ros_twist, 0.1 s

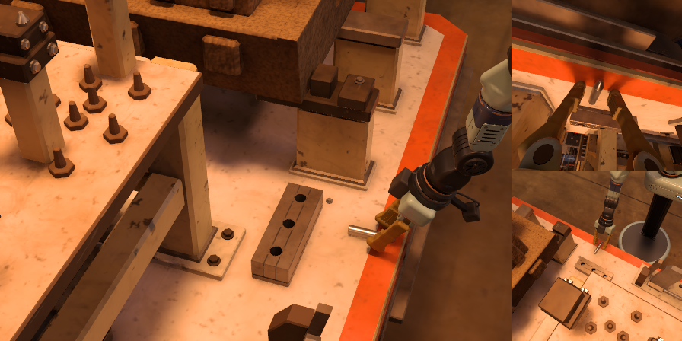R 415 -150 25, 48 0 -88, 1 100 0, 38. Camera 289 702 934, 27 -68 -68, -94 -35 -3

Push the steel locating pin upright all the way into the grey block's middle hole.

twist: {linear: {x: 0.006, y: 0.001, z: -0.013}, angular: {x: 0.00, y: 0.00, z: 0.00}}
gripper: {position: 0.038}
